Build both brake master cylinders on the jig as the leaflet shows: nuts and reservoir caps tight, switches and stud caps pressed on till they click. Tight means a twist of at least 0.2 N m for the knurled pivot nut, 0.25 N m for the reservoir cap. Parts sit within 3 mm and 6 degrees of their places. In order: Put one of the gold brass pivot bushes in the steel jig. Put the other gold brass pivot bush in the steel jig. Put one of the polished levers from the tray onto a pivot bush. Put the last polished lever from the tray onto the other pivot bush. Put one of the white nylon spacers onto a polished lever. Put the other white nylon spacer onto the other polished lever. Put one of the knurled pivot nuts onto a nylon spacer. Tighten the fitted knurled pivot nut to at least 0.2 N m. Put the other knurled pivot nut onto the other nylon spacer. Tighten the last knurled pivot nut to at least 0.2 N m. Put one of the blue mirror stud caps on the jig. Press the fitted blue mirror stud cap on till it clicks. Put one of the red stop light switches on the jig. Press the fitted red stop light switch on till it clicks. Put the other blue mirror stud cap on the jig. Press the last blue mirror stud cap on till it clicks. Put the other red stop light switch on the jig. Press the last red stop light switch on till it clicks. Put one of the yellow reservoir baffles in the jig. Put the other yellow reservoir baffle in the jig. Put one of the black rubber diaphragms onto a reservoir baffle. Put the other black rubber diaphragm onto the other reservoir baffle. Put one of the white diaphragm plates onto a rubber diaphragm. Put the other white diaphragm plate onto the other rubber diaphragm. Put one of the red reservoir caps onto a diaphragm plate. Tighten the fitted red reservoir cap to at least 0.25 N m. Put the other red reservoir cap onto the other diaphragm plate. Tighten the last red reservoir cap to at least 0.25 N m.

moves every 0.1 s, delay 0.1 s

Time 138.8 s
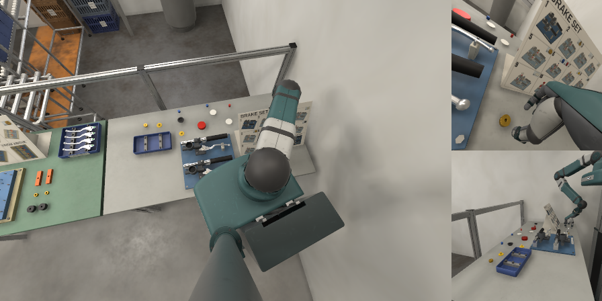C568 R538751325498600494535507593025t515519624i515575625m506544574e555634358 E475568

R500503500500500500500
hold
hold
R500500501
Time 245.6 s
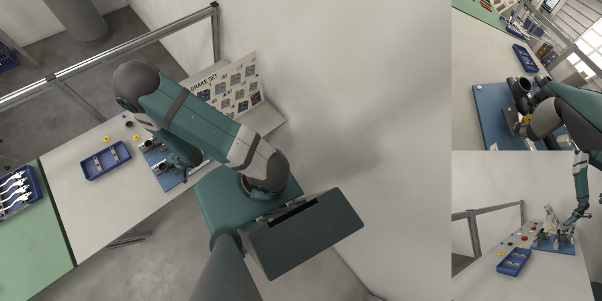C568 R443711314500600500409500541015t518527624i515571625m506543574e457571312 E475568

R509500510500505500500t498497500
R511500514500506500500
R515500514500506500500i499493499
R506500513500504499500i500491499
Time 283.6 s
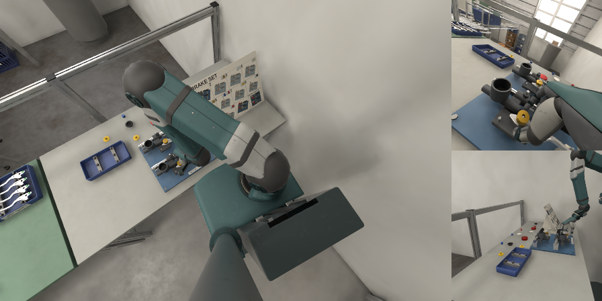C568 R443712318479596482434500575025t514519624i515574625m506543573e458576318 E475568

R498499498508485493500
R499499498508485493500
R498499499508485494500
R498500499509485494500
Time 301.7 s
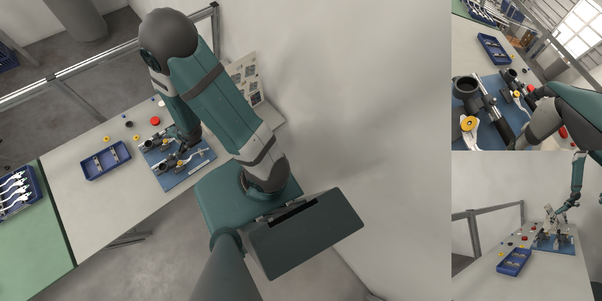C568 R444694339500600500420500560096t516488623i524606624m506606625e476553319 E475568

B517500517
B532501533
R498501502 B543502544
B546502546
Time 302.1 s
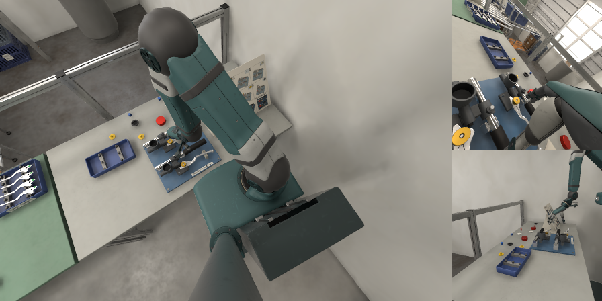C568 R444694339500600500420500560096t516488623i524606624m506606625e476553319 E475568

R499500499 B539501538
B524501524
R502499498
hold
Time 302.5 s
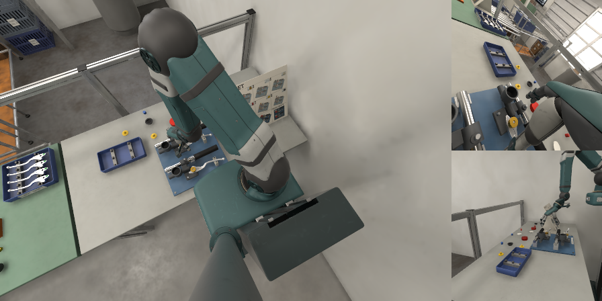C568 R445694339501600500420500560096t516488623i524606624m506606625e477553318 E475568

hold
hold
hold
hold
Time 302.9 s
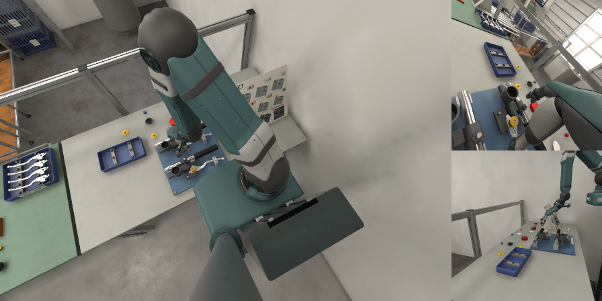C568 R445694339500600500420500560096t516488623i524606624m506606625e477553319 E475568

hold
R498501511500502500500t499515501i500489501m500489500
R495502525500504500500t499516501i500488501m500488500
R491503537500506500500t500514501i500488500m500488500
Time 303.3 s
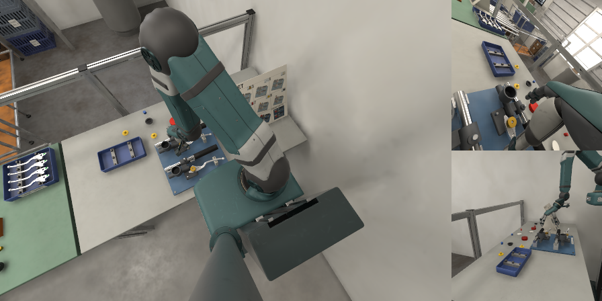C568 R443694344501600500422500563082t515499624i524596626m506598625e477554321 E475568

R488502545500507500500t500512500i500489500m501488500
R488503548500507500500t500513500i500488500m501488500
R489503549500507500500t500512500i500488500m500488500
R489503550500507500500t500511500i500489500m500488500
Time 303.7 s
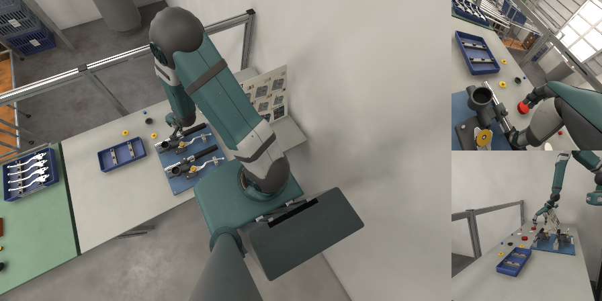C568 R438696363501600499429501570054t515514625i524582626m507583625e479558328 E475568

R489503551501506501500t500509500i500489500m500488500
R489504550501505500500t500503499i500497499m500498499
R489504550501505500500t501516496i499491498m500492497
R489504550501505500500t500502500i500497500m500498500
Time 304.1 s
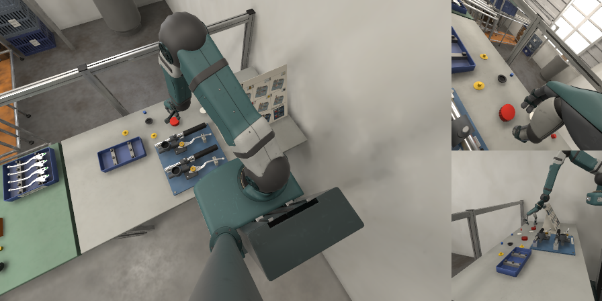C568 R433697384501600499435501576034t515524623i524572625m507574624e479565336 E475568

R489505550501505500500t501513497i499491499m500491498
R489508551501504500500t500495502i500501501m500500502
R490510551501504500500m500501501
R490511550501504500500
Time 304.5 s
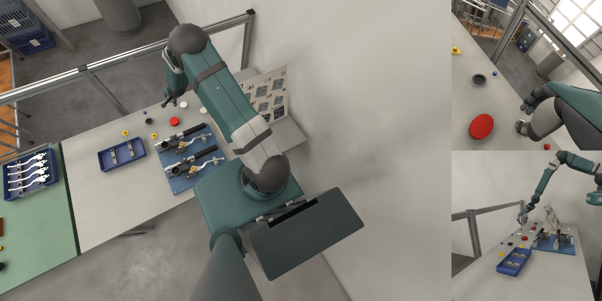C568 R427701408501600499440501580029t515525624i524569625m507570625e479577344 E475568

R490512549501504501500
R491515548501504501500
R491518544501503501500
R493522536501502500500
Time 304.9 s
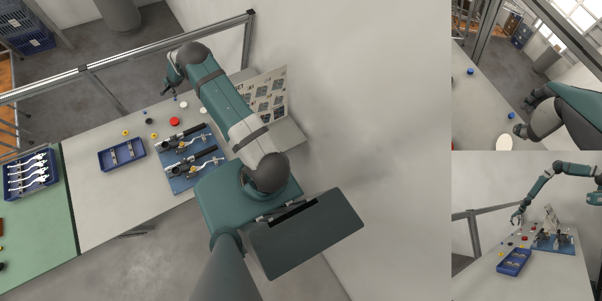C568 R424707425500600499444501583031t515524625i524570625m507571625e479594350 E475568

R495523525
R497522513501501501500
R498519505
R499513502
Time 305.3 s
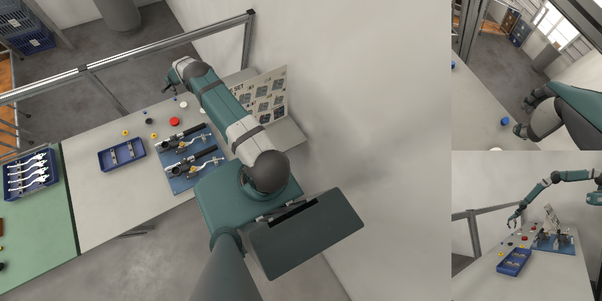C568 R422716432500600499445501584032t515524625i524570625m507571625e479609353 E475568

R499507501
R499503501
R500502500
hold
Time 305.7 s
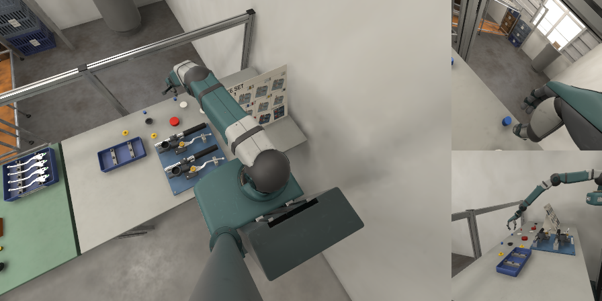C568 R422718433500600500445500584032t515524625i524570625m507571625e479611353 E475568

hold
hold
R495510496500499500500
R491519493500498500500
R493523495
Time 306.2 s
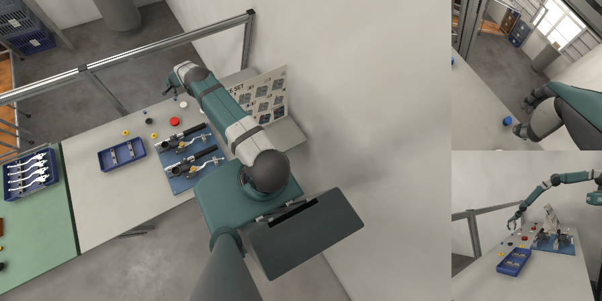C568 R420722431500600500444500583032t515524625i524570625m507571625e478615352 E475568

R497520499
R500515501500500500500
R500510501
R500507500
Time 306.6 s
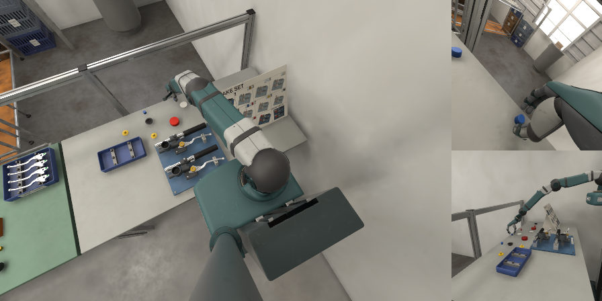C568 R419728431500600500444500583032t515524625i524570625m507571625e478624351 E475568

R500504500
R500502500
hold
hold
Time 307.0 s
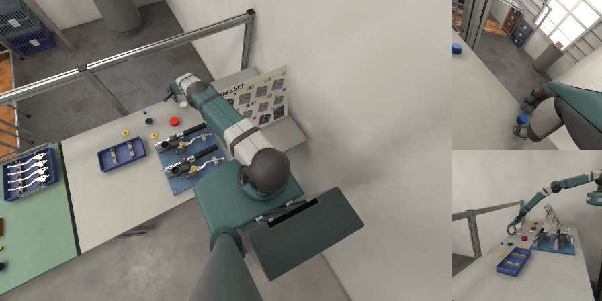C568 R419730431500600500444500583032t515524625i524570625m507571625e478625351 E475568

Rt500506500i500495500m500495500
hold
R501500500t500506500i500495500m500495500
Rt500505500i500495500m500495500
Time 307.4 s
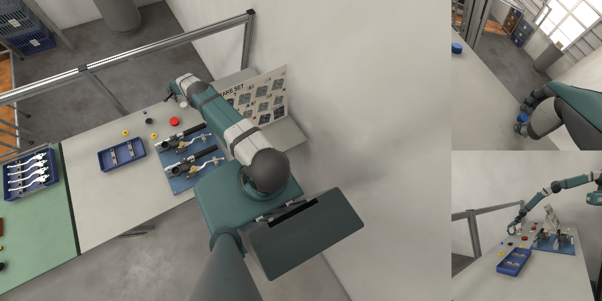C568 R419730431500600500444500583020t516530625i524565625m507565625e478625351 E475568

Rt500505500i500495500m500495500
Rt499505500i500495500m500495500
Rt499505500i500495500m500495500
Rt500500499m500499500
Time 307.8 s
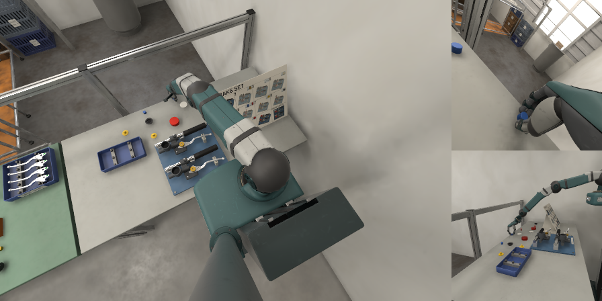C568 R419730431500600500444500583012t515533625i524560626m507561626e479625351 E475568

Rt500505498i500498499m500499499
Rt501509497i499498498m500498498
hold
Ri499497499m500497499
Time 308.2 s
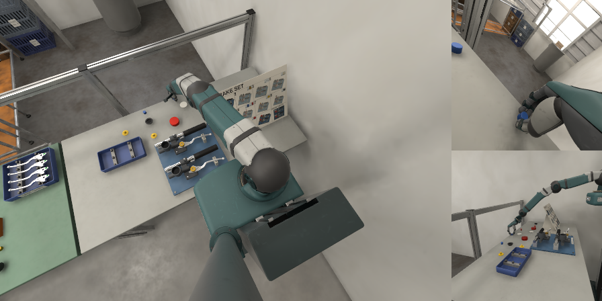C568 R419730431500600500444500583011t515535624i524560625m507561625e479625351 E475568

Rt501506498
hold
Rm499496499
R500498500
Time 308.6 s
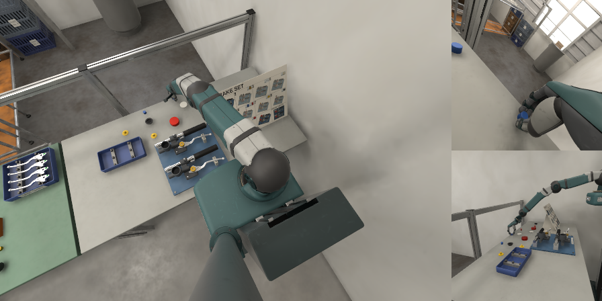C568 R419730431500600500444500583011t516534624i524560625m506561625e479625351 E475568

R500488499
R500478496
R503470484499499500500
R507468469499498499500
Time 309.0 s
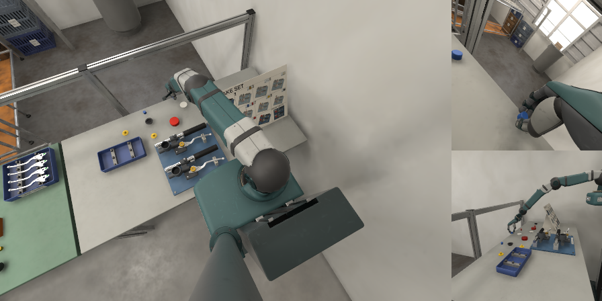C568 R420722428500600500443500582011t516534624i524560625m506560625e477613351 E475568

R509467460500497500500
R509469456500497500500
R508470455500497500500
R506471455500496500500t499506499
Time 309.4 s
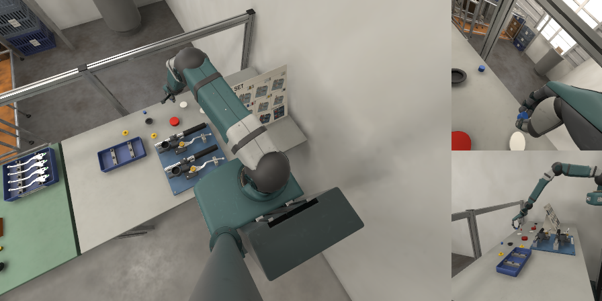C568 R424709411499600501440499580011t516534624i524560625m506560625e477587347 E475568

R504473454500496500500
R503475453500495500500
R502478452500495500500
R502481451499494500500
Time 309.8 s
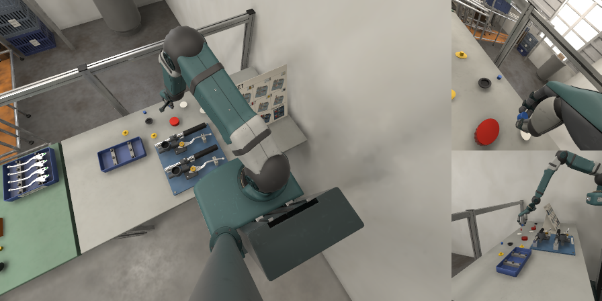C568 R425698392498600502435497576011t515534625i524560625m506560625e477570338 E475568

R504486450499494499500
R506490449498494498500
R507495447498493498500
R507500449498493498500
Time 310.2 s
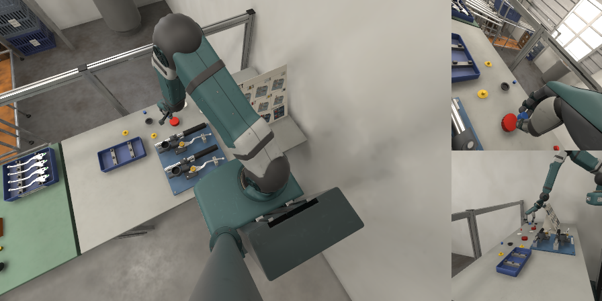C568 R428693370500600501428499569011t515534625i524560625m506560625e477560329 E475568

R506510459498495499500
R505518471499497500500
R503522484500498500500
R500519495
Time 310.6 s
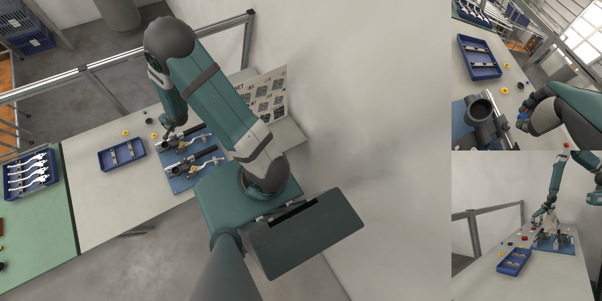C568 R431700358500600500424500565011t515534625i524560625m506560625e473562326 E475568

R499514499
R500508499
R500503499
R500501499
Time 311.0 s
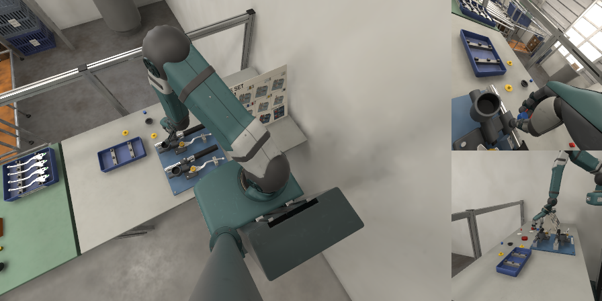C568 R431704357500600500424501565011t515534625i524560625m506560625e471565328 E475568

hold
R500501500500500500500
hold
hold
hold
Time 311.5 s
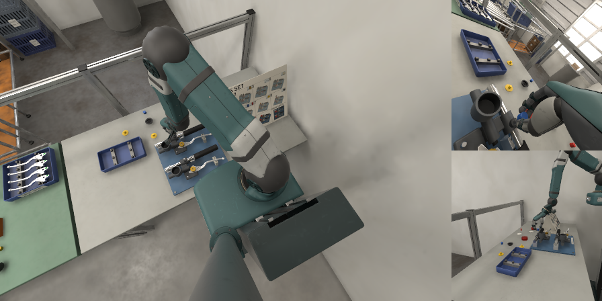C568 R431704357500600500424501565011t515534625i524560625m506560625e471566328 E475568

R501500499
R502501498
R502503498
R502505499
R500505500
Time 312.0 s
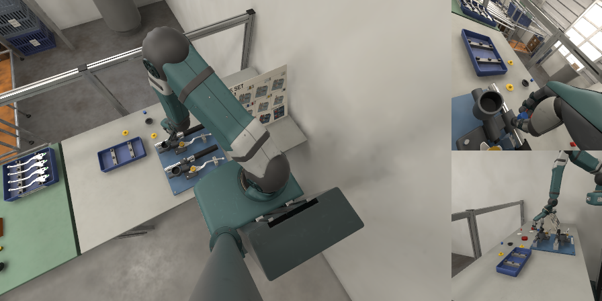C568 R431705356500600499424501565011t515534625i524560625m506560625e471567328 E475568

R500504500
R500504500
R500504500
R500504500
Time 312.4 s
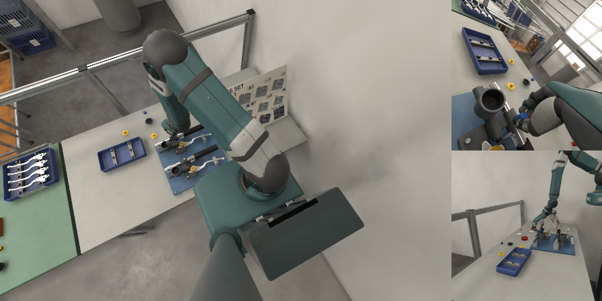C568 R431707356500600500424501565011t515534625i524560625m506560625e470568329 E475568

R500505500
R500505500
R501503500
R501501500
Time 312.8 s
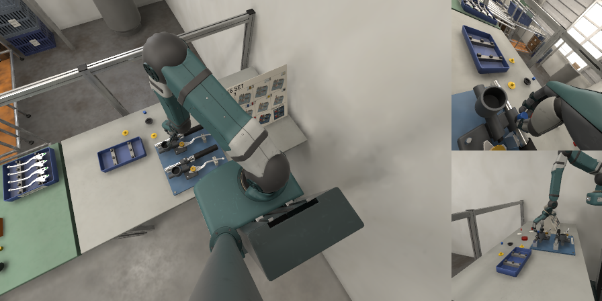C568 R431709356500600500424501565011t515534625i524560625m506560625e469570329 E475568

hold
hold
Rt500503499i500498499m500498499
Rt500501500i500500501m500499500
Rt500498500i500502500m500502500
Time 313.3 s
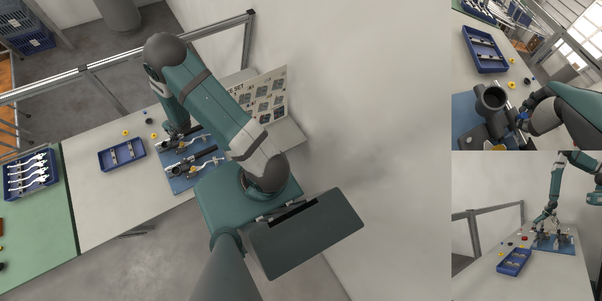C568 R431709357500600500424501565012t515534625i524560626m506561625e469570329 E475568

Rt500496500i500504500m500504500
Rt500493500i500506500m500507500
Ri500506500
Rt500497500i500502500m500502500
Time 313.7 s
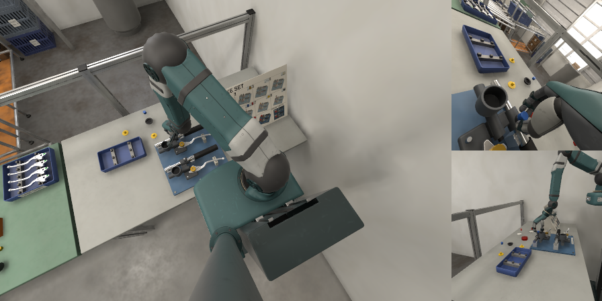C568 R432709356500600500424501565024t515528625i524566626m506567626e469570329 E475568

hold
R500497501
R500492501
R500488501
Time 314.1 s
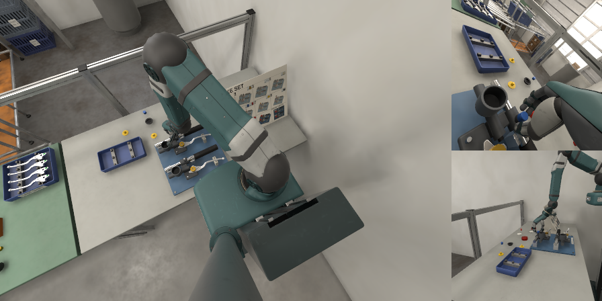C568 R432708357500600500424501565024t515527625i524566626m506567625e470569329 E475568

R499487501
R499490501
hold
hold
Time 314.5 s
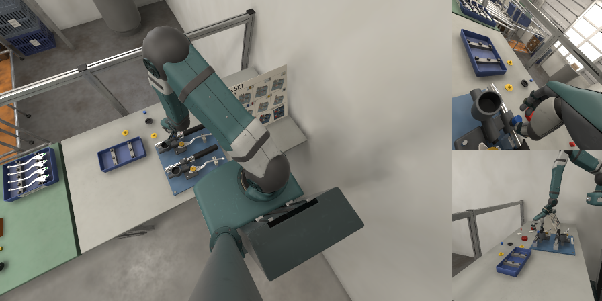C568 R431703357500600500424500565024t515527625i524566626m506567625e471565328 E475568

hold
Rt500507500i500494500m500495500
hold
Rt500506500i500494500m500495500
Rt500505500i500494500m500495500
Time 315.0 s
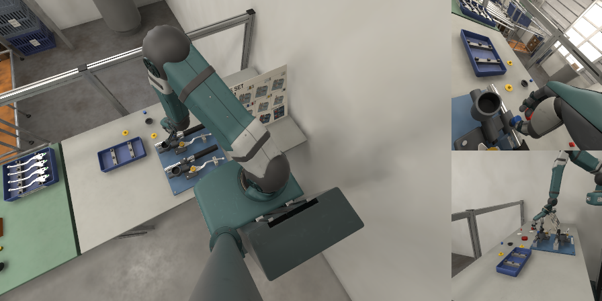C568 R431704357500600500424501565014t515533625i524561626m506562625e471565328 E475568

Rt500505500i500494500m500495500
Rt500505500i500493500m500495500
Rt500505500i500493500m500495500
Rt500506500m500495500
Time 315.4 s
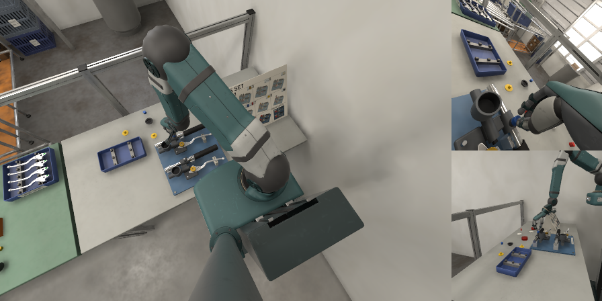C568 R431704357500600500424501565002t515538625i524554626m506557626e471565328 E475568

R500502500m500495499
R500505500t500505498i499497499m500498499
R500507500t501508497i499496498m500497498
R500507500t501510496i498495498m500497498
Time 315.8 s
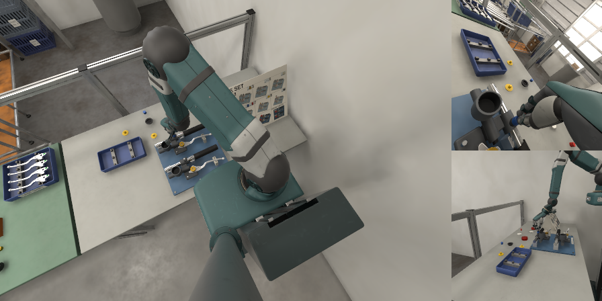C568 R431705357500600500424501565000t515542625i524551626m506552625e471567328 E475568

R500505500t501508497i499495498
R500505501t501507498
R500501501
R500495501
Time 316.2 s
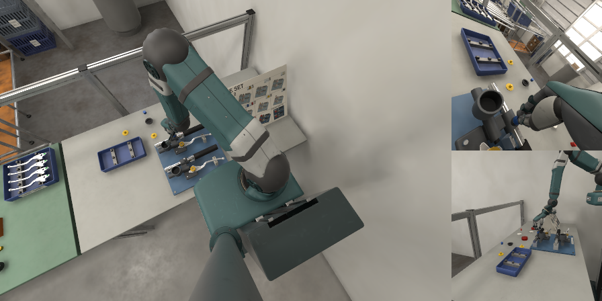C568 R431705357500600500424501565000t515543624i525550625m506551624e470567329 E475568

R500492500
Rt501507498i498497499
Rt501508497
Rt501509497i498496498m500497499
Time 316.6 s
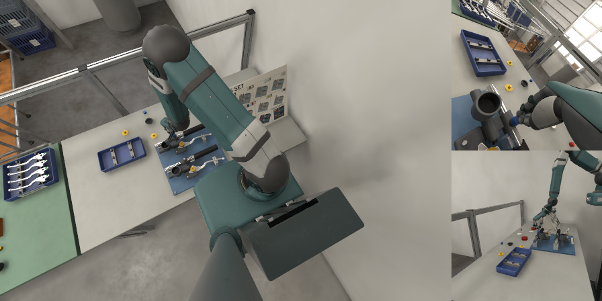C568 R431703357500600500424501565000t515543624i524550626m506552624e471565328 E475568

Rt501510497i498495498
R501496504500501500500t501510497
R503491511499502499500
R505486523498505498500t501507497i499496498m500498498
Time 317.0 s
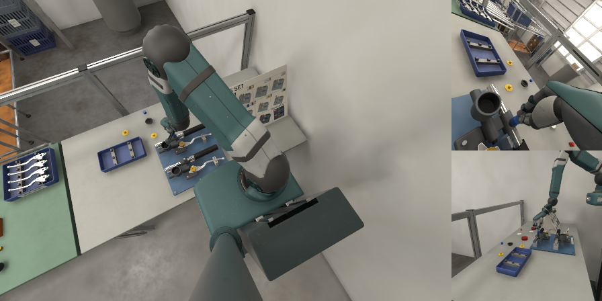C568 R432702359501600499425501566000t515544624i523551626m506552625e473564328 E475568

R508483536498507498500t501496499i500505500m500506500
R511483544498509498500t501484500i501513501m500514500
R515484545499509499500t500480501i502516500m500516501
R519488545500509499500t500484501i500514500
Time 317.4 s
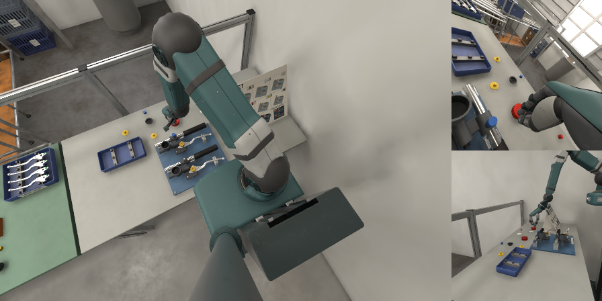C568 R436695375503600496433505574016t515532624i524562626m507564625e480560332 E475568

R523492546500510500500
R524497547501510501500
R523502548502509501500
R522507548502508501500
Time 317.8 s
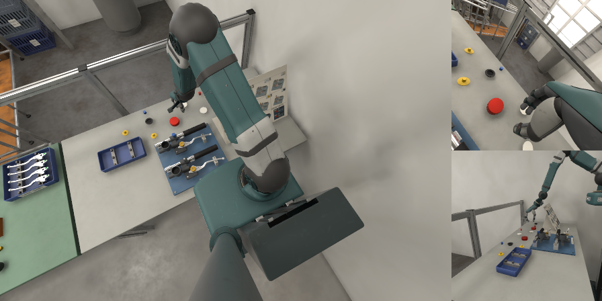C568 R445693394502600496444504583030t515524625i524570626m507569625e487563339 E475568

R521509548502508501500
R520511548502507501500
R518512547502507500500
R516513547501506500500
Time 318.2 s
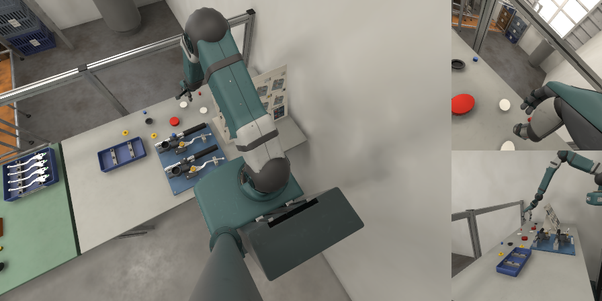C568 R451697412501600498453502588030t515524625i524570626m507569625e491571348 E475568

R514513547501506500500
R514515547501506501500
R514518547502505501500
R512522540502504500500
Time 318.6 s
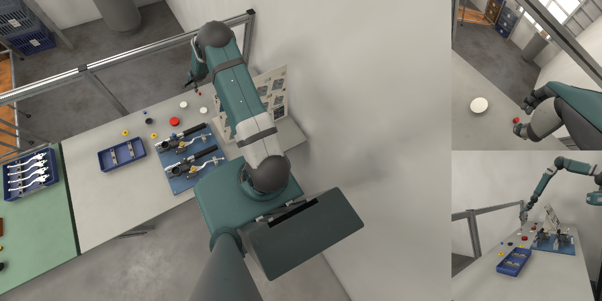C568 R457703432500600498461502592030t515524625i524570626m507569625e495585356 E475568

R508524529501503500500
R505523518
R502520508
R501516502
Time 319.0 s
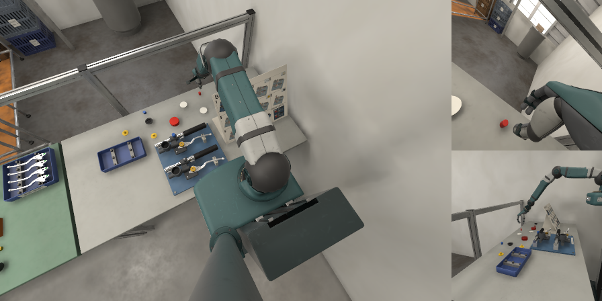C568 R460713443501600499464501593030t515524625i524570626m507569625e496598360 E475568

R500510500
R500504500501500501500
R500502499
hold
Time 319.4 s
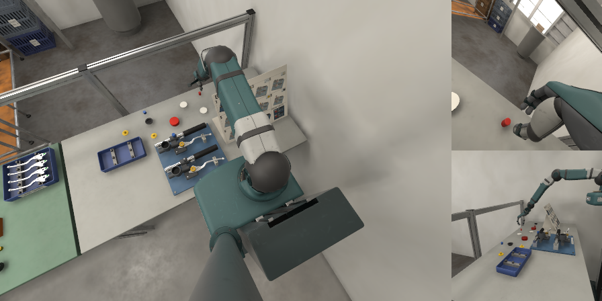C568 R460717443500600500464500593030t515524625i524570626m507569625e496600360 E475568

R500500500500500500500
R500500500
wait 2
R496510497500499500500
R492520495
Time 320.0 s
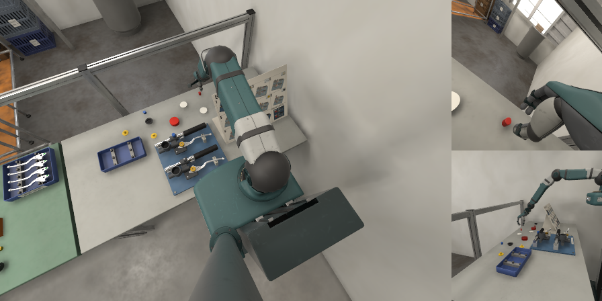C568 R460717443500600500464500593030t515524625i524570626m507569625e495602360 E475568

R493524496500499500500
R497520499
R500515499
R501511500
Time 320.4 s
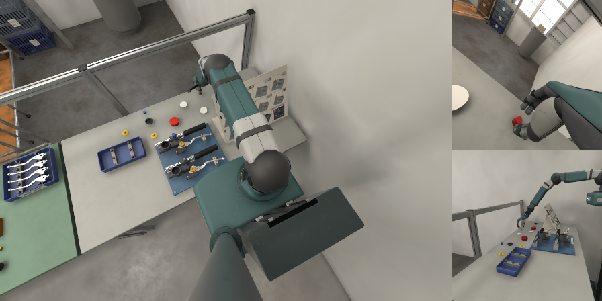C568 R458726442500600500463500593030t515524625i524570626m507569625e494609360 E475568

R500507500
R500503500
R500502499
R500501500
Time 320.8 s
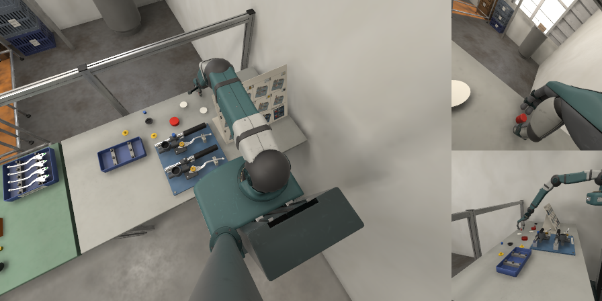C568 R458729442500600500463500593030t515524625i524570626m507569625e494611361 E475568

hold
hold
Rt500507500i500494500m500495500
R500500500
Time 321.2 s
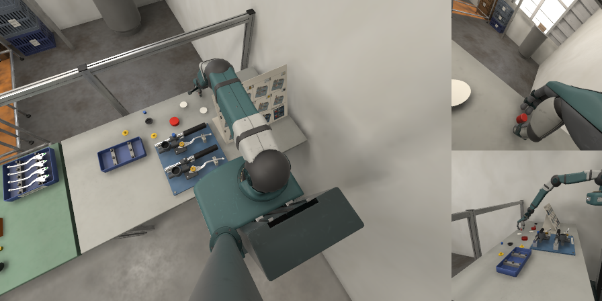C568 R458729442500600500463500593025t515527625i524567626m507567625e494612361 E475568

Rt500506500i500494500m500495500
Rt500505500i500494500m500495500
Rt500505500i500494500m500495500
Rt500505500i500493500m500495500
